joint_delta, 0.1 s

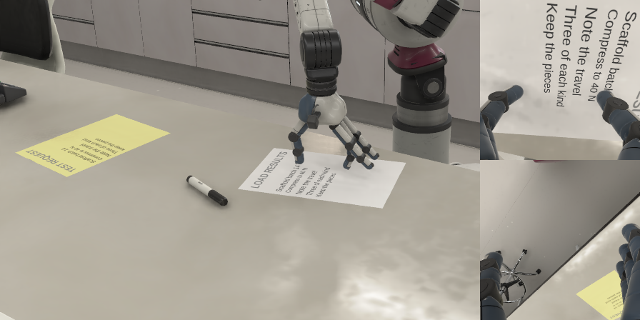R joints 152 8 73 85 -40 -89 -21, 459 29 284, 0 0 -100, 0 100 0, 126, tips 0 -75 145, 23 74 147, 0 74 147, -23 74 147. L joints 135 0 -63 105 59 -60 63, 426 551 39, -1 0 -100, 88 -48 -1, 82, tips 0 51 145, 23 -100 131, 0 -49 147, -23 -100 131. Torso joints 160. Camera 731 2010 732, -8 -90 -42, -99 12 -6

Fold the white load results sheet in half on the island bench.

R501501501501500500501500 L492506513505512517492501t500500500i500498498m500499500r500498498
